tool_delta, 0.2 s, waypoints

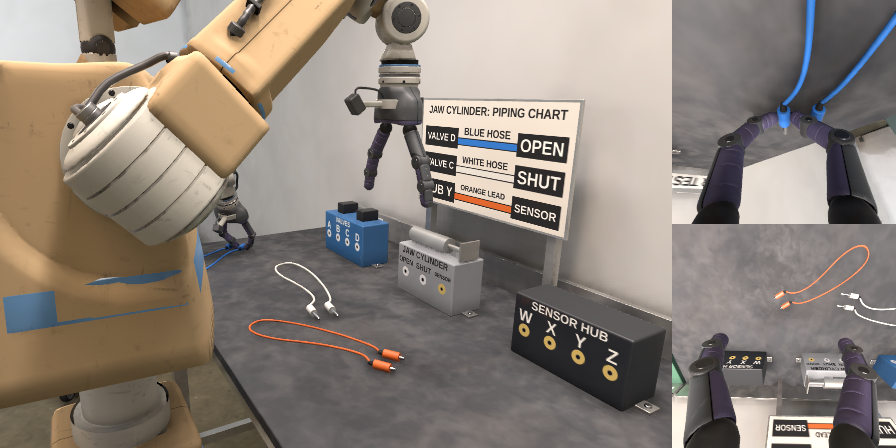R 90 136 740, 0 100 0, -48 0 88, 126, tips 0 -74 146, 0 74 147. L -264 410 1346, 12 90 43, -97 0 26, 13, tips 0 15 146, 0 -14 147. Base. Camera 426, 0 25 97, 100 -1 0

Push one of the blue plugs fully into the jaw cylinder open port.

R500500500500500500500 L500500500500500500487t500499500i500503500 B500500500
